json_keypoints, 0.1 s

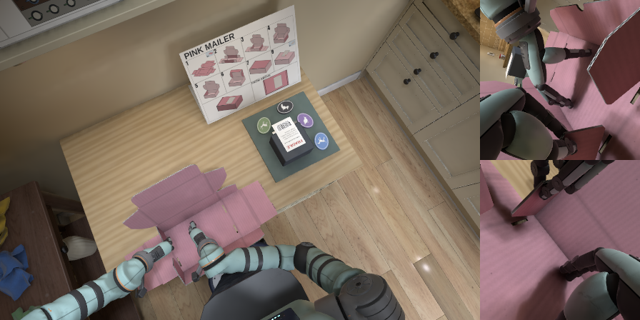R 336 66 886, -1 -1 -100, 98 18 -1, 81, tips 13 -11 103, 18 89 104, 4 88 106. L 370 170 939, 36 1 -93, -4 100 0, 0, tips 13 -33 104, 14 -43 105, 5 -38 53. Base. Camera 262 -54 1940, 24 -12 -96, -45 -89 0
{"right": {"points": [338.1, 67.1, 1005.8, 287.0, 57.0, 886.5, 385.9, 75.5, 885.0], "thumb": [12.9, -10.9, 103.1], "index": [18.0, 89.3, 104.1], "middle": [3.6, 88.5, 105.7]}, "left": {"points": [327.2, 168.8, 1051.0, 369.5, 180.0, 938.8, 370.4, 160.0, 938.9], "thumb": [12.8, -32.7, 104.3], "index": [14.4, -42.6, 105.3], "middle": [5.3, -37.9, 53.0]}, "base": [0.0, 0.0, 0.000]}

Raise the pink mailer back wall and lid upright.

{"right": {"points": [341.7, 66.6, 996.2, 286.2, 55.8, 879.0, 385.0, 74.2, 873.7], "thumb": [12.4, -11.4, 102.7], "index": [17.8, 89.0, 104.3], "middle": [3.6, 85.5, 106.7]}, "left": {"points": [309.5, 167.9, 1038.4, 359.4, 179.7, 929.4, 360.1, 159.8, 929.4], "thumb": [15.9, -51.6, 96.3], "index": [17.5, -24.5, 96.7], "middle": [5.3, -37.9, 52.9]}}
